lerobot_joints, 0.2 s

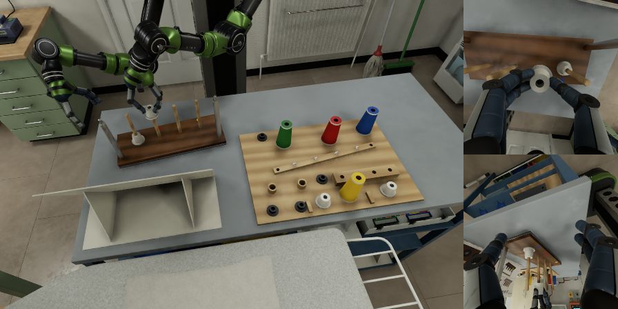R joints 70 20 103 46 -104 159, 346 -602 96, 14 39 -91, -94 33 0, 110, tips 0 -65 146, 12 62 147, -12 63 147. L joints -56 46 74 14 -82 145, 467 -358 168, 19 0 -98, 0 -100 0, 23, tips 0 20 145, 12 -18 146, -12 -21 146. Torso joints 597. Base. Camera 1207 -209 813, -59 10 -80, 21 98 -4
{"right_j1.pos": 69.6, "right_j2.pos": 20.5, "right_j3.pos": 103.3, "right_j4.pos": 46.3, "right_j5.pos": -104.1, "right_j6.pos": 158.9, "right_grip.pos": 87, "right_thumb_x.pos": 0.0, "right_thumb_y.pos": -64.7, "right_thumb_z.pos": 146.0, "right_index_x.pos": 11.5, "right_index_y.pos": 62.3, "right_index_z.pos": 147.1, "right_middle_x.pos": -11.5, "right_middle_y.pos": 62.9, "right_middle_z.pos": 146.8, "left_j1.pos": -56.0, "left_j2.pos": 46.3, "left_j3.pos": 74.3, "left_j4.pos": 13.8, "left_j5.pos": -81.6, "left_j6.pos": 145.1, "left_grip.pos": 18, "left_thumb_x.pos": 0.0, "left_thumb_y.pos": 20.2, "left_thumb_z.pos": 144.9, "left_index_x.pos": 11.5, "left_index_y.pos": -18.1, "left_index_z.pos": 146.3, "left_middle_x.pos": -11.5, "left_middle_y.pos": -21.4, "left_middle_z.pos": 146.5, "t1.pos": 597.5, "forward.pos": 0.0, "left.pos": 0.0, "turn_left.pos": 0.0}

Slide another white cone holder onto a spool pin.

{"right_j1.pos": 69.6, "right_j2.pos": 20.5, "right_j3.pos": 103.3, "right_j4.pos": 46.4, "right_j5.pos": -104.1, "right_j6.pos": 158.8, "right_grip.pos": 87, "right_thumb_x.pos": 0.0, "right_thumb_y.pos": -64.6, "right_thumb_z.pos": 146.1, "right_index_x.pos": 11.5, "right_index_y.pos": 62.7, "right_index_z.pos": 147.0, "right_middle_x.pos": -11.5, "right_middle_y.pos": 63.3, "right_middle_z.pos": 146.7, "left_j1.pos": -56.7, "left_j2.pos": 44.7, "left_j3.pos": 74.5, "left_j4.pos": 11.9, "left_j5.pos": -79.5, "left_j6.pos": 144.3, "left_grip.pos": 6, "left_thumb_x.pos": 0.0, "left_thumb_y.pos": 14.5, "left_thumb_z.pos": 143.2, "left_index_x.pos": 11.5, "left_index_y.pos": -14.4, "left_index_z.pos": 145.3, "left_middle_x.pos": -11.5, "left_middle_y.pos": -15.6, "left_middle_z.pos": 144.8, "t1.pos": 597.5, "forward.pos": 0.0, "left.pos": 0.0, "turn_left.pos": 0.0}
